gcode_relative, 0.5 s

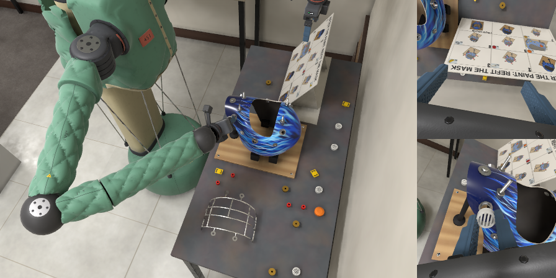R 538 -166 975, 6 83 -56, 79 31 54, 24. L 705 223 1141, 0 0 -100, 0 100 0, 110. Base. Camera 880 -822 2044, -30 44 -85, 90 43 -10

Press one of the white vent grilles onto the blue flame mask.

T1 G91 G1 X2.4 Y25.3 Z-18.4 A0.0 B0.0 C0.0 S0.3
